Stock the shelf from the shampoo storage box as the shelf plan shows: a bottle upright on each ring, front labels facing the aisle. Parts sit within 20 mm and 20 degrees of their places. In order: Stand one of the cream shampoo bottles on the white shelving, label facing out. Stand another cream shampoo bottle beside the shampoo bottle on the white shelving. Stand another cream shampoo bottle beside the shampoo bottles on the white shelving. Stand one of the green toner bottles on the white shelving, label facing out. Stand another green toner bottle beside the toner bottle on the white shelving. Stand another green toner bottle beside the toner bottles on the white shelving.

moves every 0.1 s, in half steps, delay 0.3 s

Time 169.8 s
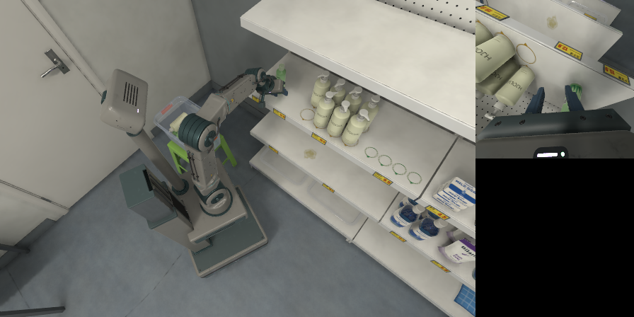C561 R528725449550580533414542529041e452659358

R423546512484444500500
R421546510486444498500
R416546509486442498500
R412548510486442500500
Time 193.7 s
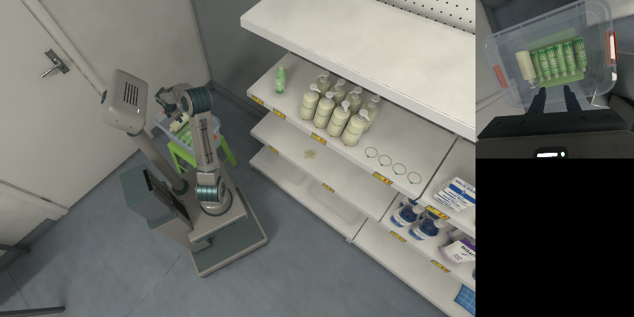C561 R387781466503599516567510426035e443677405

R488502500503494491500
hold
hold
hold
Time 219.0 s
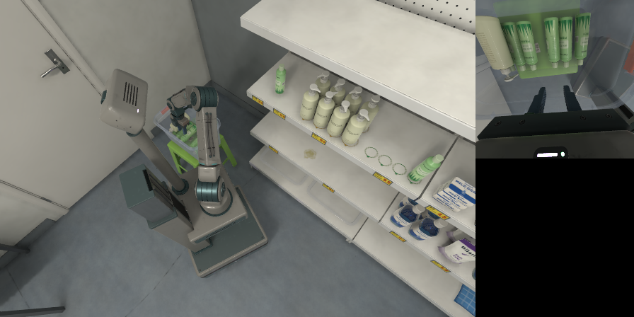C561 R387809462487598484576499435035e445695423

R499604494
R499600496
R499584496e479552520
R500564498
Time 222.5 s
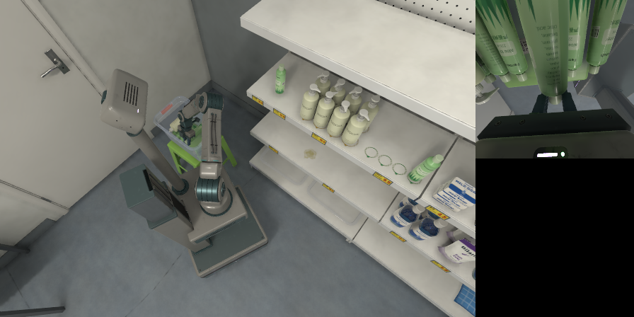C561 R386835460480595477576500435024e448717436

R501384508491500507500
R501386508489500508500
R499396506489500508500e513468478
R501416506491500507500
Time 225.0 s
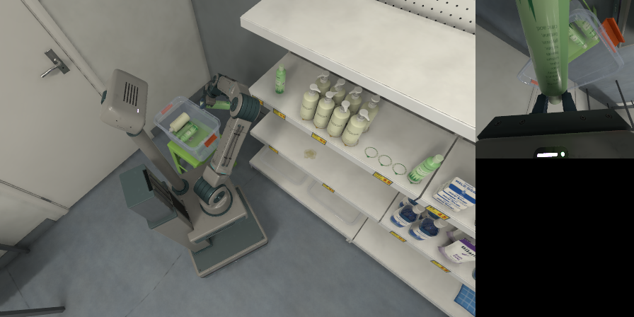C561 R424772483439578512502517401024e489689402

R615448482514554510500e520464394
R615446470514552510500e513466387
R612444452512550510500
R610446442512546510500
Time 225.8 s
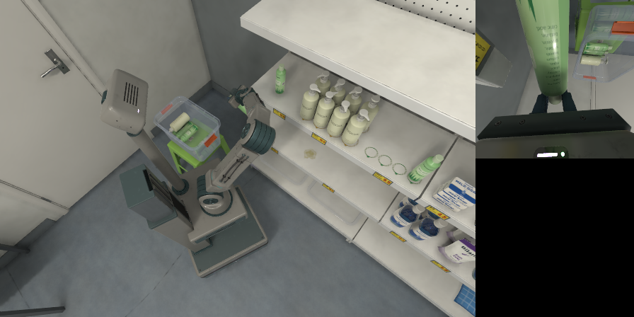C561 R469751476458562566432526432024e498676358

R601450421511544506500
R603450419513544504500
R603450419512546502500
R606450417512550502500
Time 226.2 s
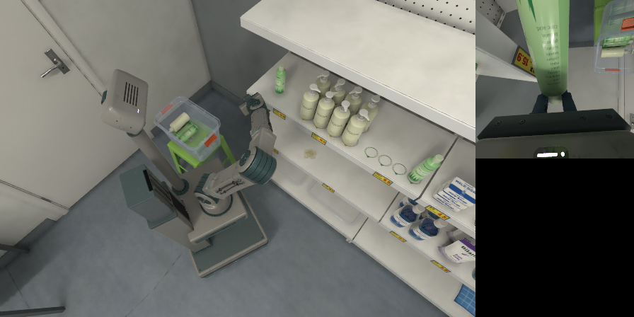C561 R489741460476553582414527457024e496675332

R604452417510554500500
R606452415508556499500
R604454415508556497500
R602456415508558497500
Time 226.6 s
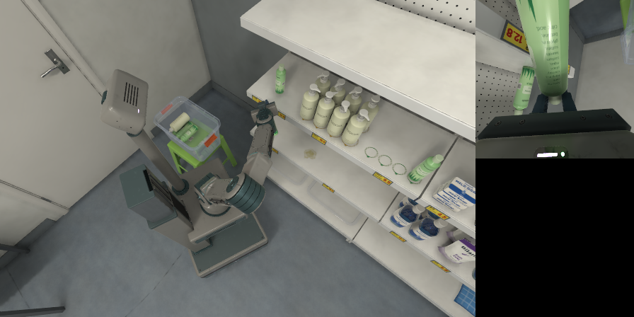C561 R510731443504545589404527490024e485676311

R600460417506558499500
R598462418506558497500
R600462417510558496500e447476526
R606462415511558494500e476486518
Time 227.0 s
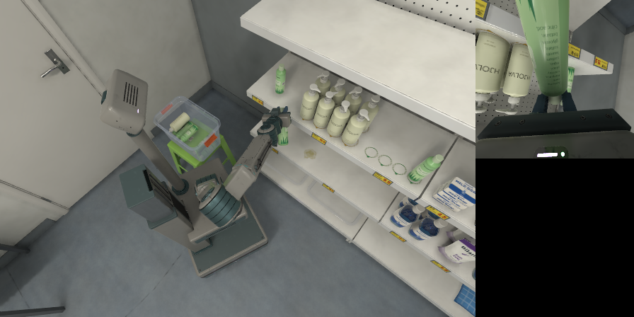C561 R534720423543538582410527535024e462671304

R612464416515556492500
R617466417519554489500
R619468421522550484500
R622468424525546480500e579526490
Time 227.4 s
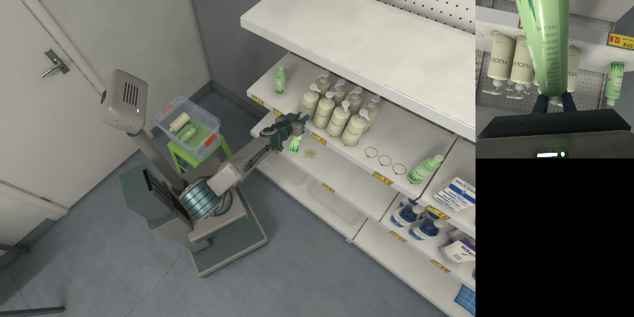C561 R551713407570533564429526565024e455668307

R625472430527542476500e603540484
R625476432528540471500e617554484
R626480436527540465500e626566490
R622482440525538464500e626574501
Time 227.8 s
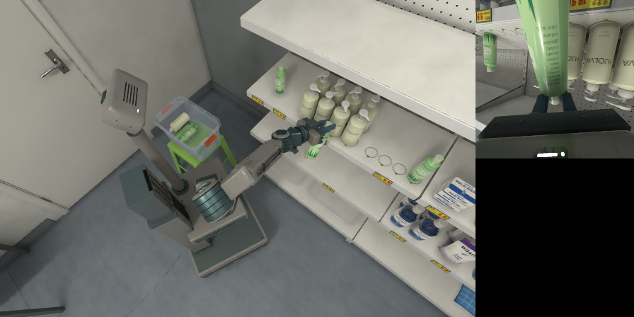C561 R575707391591517539458520589024e467671305

R619486445521532466500e617576508
R612492450515526469500e601574513
R601498460510518476500e581566514
R588502470506508485500e562558510
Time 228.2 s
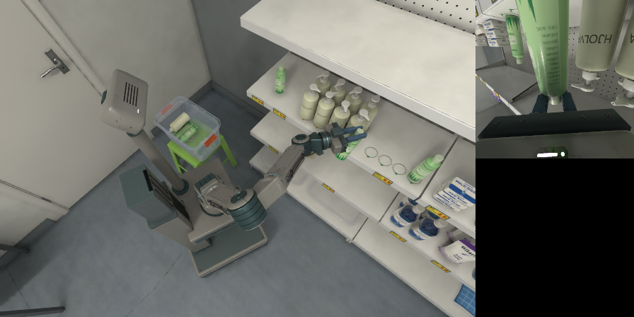C561 R601703376599491513488508599024e491684303

R581504477505500491500e548550507
R582508479501496494500e541548504
R584510483499492496500e537546504
R581510485500490498500e533544505
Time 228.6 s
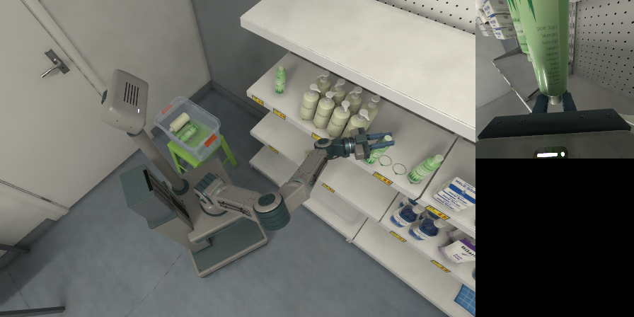C561 R621702367596474498503500600024e508697304

R567510488500490500500e529540506
R552510494e521530507
R540508496498496500500e518522509
R532506499e516518512
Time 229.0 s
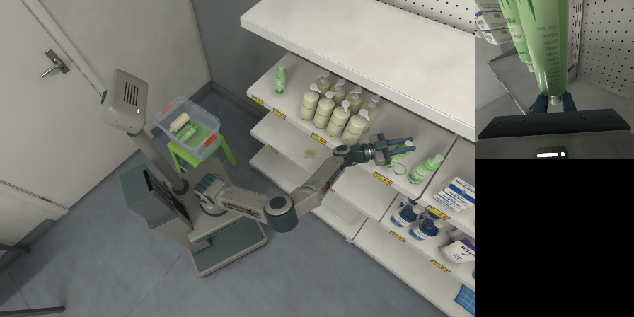C561 R638704361596471501499499600024e515707305

R518504497e509512505
Re502504502
R498498502
hold
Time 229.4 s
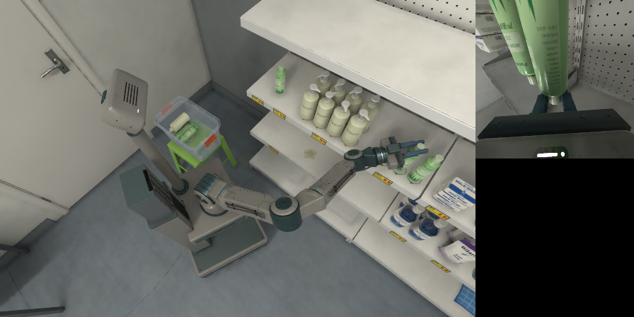C561 R647705359596471504496499600024e519712307

hold
hold
hold
R498496502
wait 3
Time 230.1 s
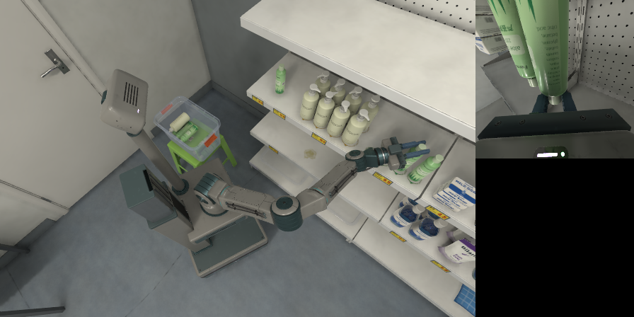C561 R648706359596471504496500600024e520712307

hold
R500502500
R502508498
R502510498
R500510500
R498508500
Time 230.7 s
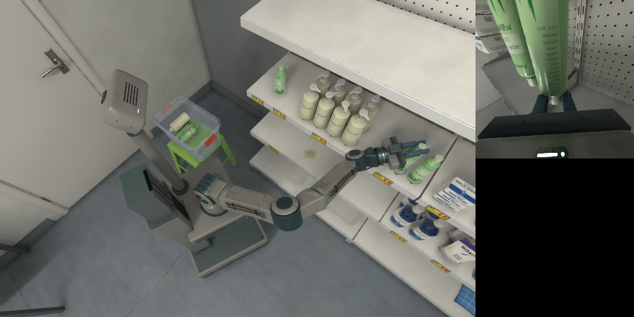C561 R648706360596471504496500600024e520712307

R500508500
R500508500
R500500500
hold
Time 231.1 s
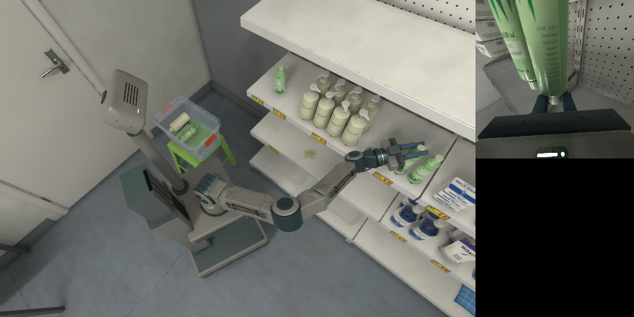C561 R648708359596471504496500600024e520713307

hold
hold
hold
hold
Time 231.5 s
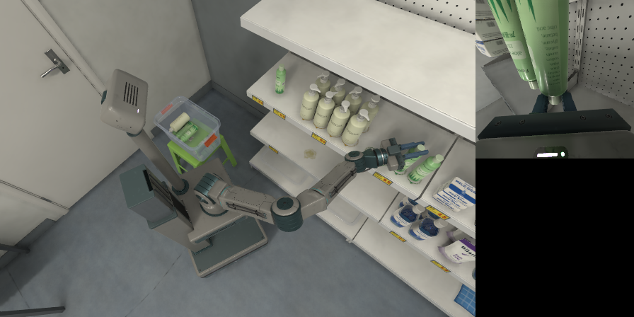C561 R648708359596471504496500600024e520713307

R500500500500500502515
R500500500500500502508
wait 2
R502500500499498504500
R502502502498494514500
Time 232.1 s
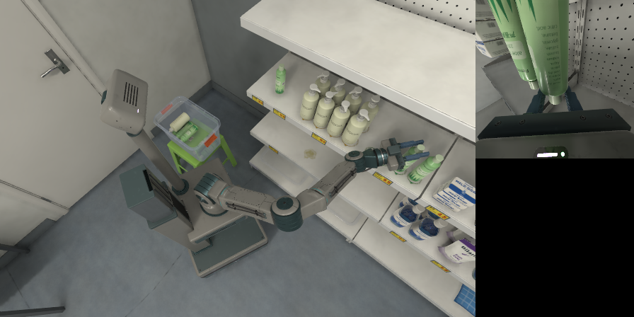C561 R648708359596472504496499600032e520713307

R504502501498490527500
R504506501496488537500
R504506501492482542507
R501506506492470542500
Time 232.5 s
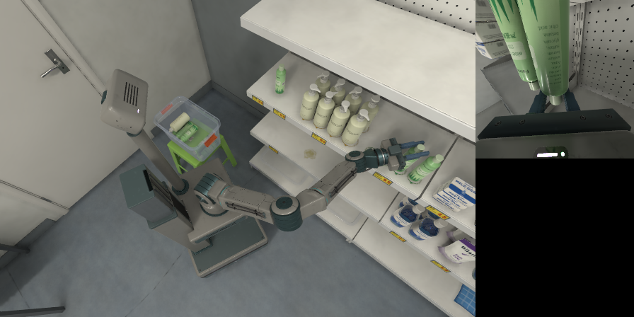C561 R648708359597476506494500600032e519711307

R499500506493460531500
R497498509495452517500
R495502509497446507500
R495502509500444502500
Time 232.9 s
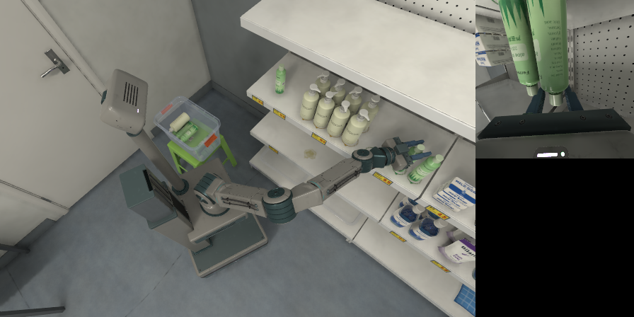C561 R649709360598503520480500598039e512698311

R495500507500446500500e537564488
R495500507500448500500
R495500507500456500500
R495502505502466500500
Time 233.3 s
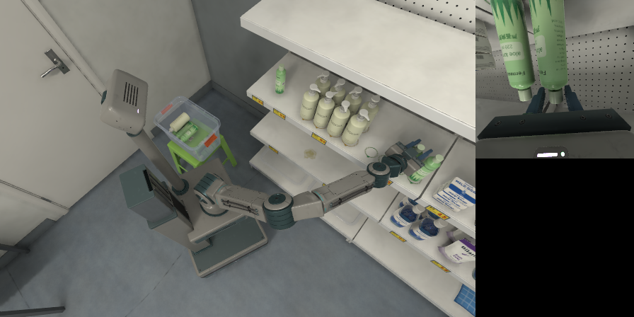C561 R648709362582511557443500582039e516707306

R497500505502478500500
R498500502500488500500
R498500502500496500461
hold
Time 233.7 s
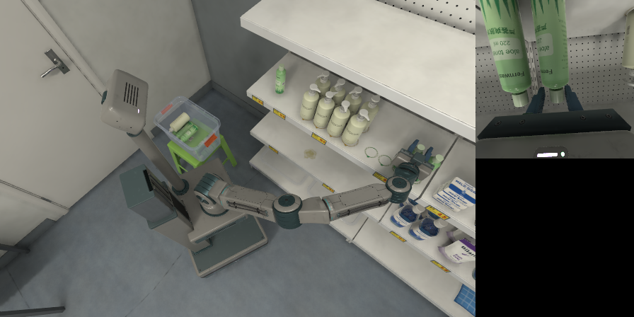C561 R647709363564511576424500565039e522715310

hold
hold
hold
hold
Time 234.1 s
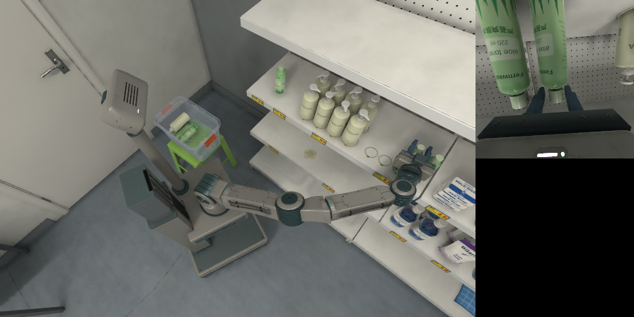C561 R646709363560510579421500561039e524717312

R502498500500504500500
R504494499500516500500
R504490497500528500500
R501490496500538500500
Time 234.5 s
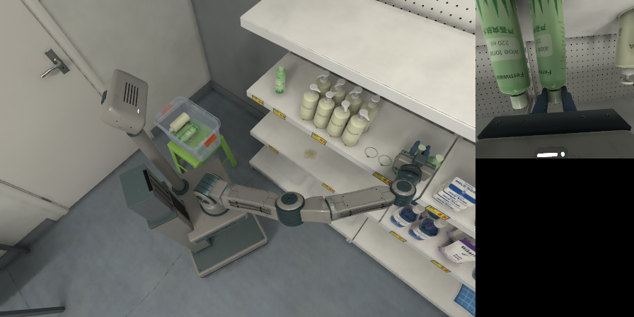C561 R647709363561510579421500561024e524717312

R501496494498546500500
R503500493498550500500
R503500493500550500500
R503500491500550500500
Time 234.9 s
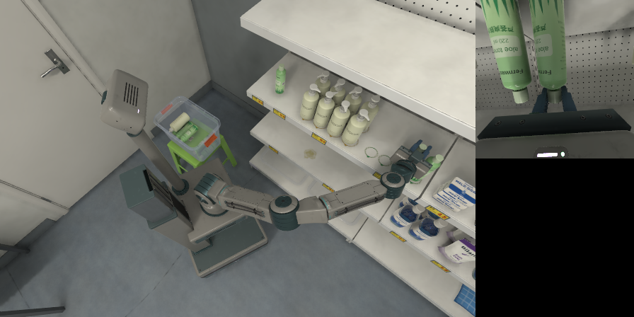C561 R648708363576510564435500576024e519710307

R502500490500552500500
R502498490500552500500
R502498490500550500500e488444591
R500496488500548500500e495460588
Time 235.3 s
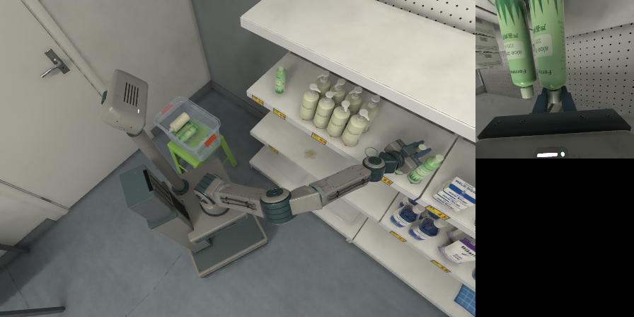C561 R648708361593510534465500594024e512698310

R498496490500544500500e502476575
R497496494498534500500
R499498496500522500500
R500498498500512500500
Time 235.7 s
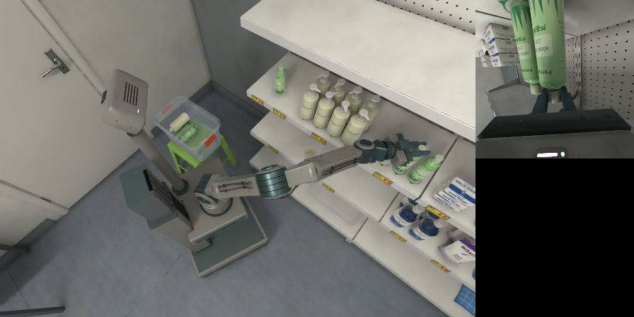C561 R649708359599510501499500600024e509687326

hold
R500496502500500500500
R500496500
R500498500
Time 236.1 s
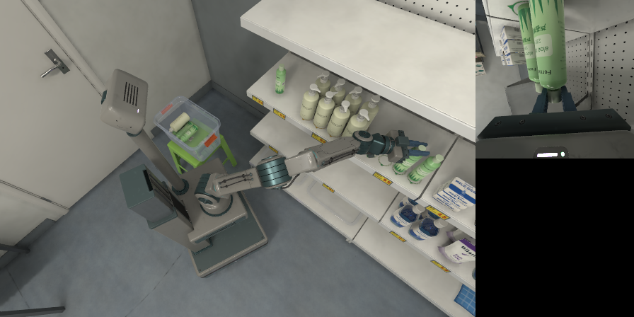C561 R648708358599510487513500599024e510686334

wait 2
R498500500500498500500
R496502503
R496502503500498500500
R498504502500498500500
